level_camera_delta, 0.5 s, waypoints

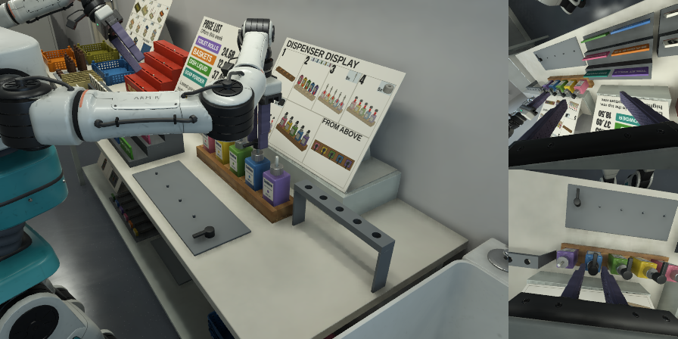R 6 459 916, 0 100 0, -54 0 84, 38. L -356 355 1237, 59 77 -22, -32 48 81, 128. Base. Camera 1445, 0 51 86, 100 0 0

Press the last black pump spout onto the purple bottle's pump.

R469475456 L500500500 B500500500
